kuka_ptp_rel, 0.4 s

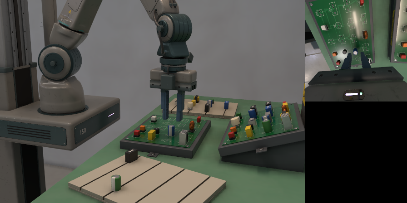R joints -14 23 -35 118 19 44 63, 470 -114 80, 0 0 -100, 100 -10 0, 28. Torso joints 440. Camera 699 -937 327, -32 92 -24, 94 33 1

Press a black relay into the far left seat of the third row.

PTP_REL {A1 11.23, A2 2.03, A3 -1.85, A4 -2.23, A5 1.82, A6 1.65, A7 -8.45}
